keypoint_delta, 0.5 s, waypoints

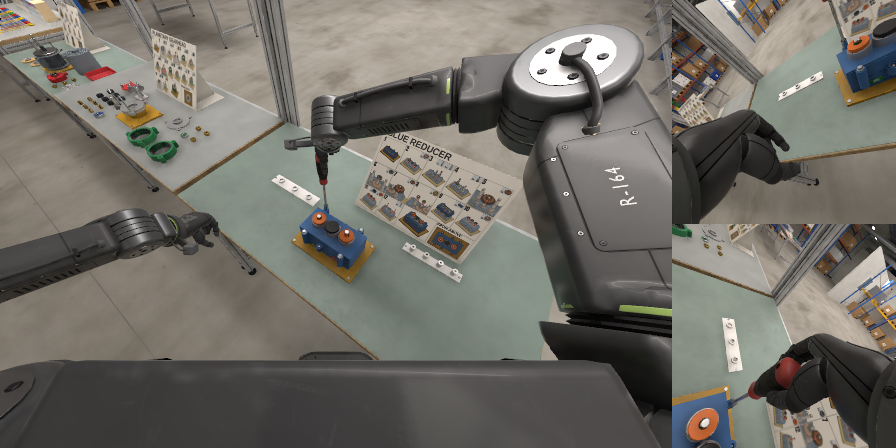R -33 404 465, 0 100 0, -10 0 100, 26, tips 12 18 105, 21 58 106, 5 55 106, -8 36 47, -18 35 43. L -321 509 296, 0 100 0, -17 0 -99, 10, tips 13 -24 105, 13 -56 106, 5 -37 62, -9 -34 55, -18 -33 50. Base. Head 0 56. Camera 1551, 0 83 56, 100 0 0

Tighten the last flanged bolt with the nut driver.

R500501500530501498470501500t500494500i499508500m500509500r500500501l500498502 L500500500501500505499500496t500500500i500500500m500501499r500500500l500500500 B500500500 E499500
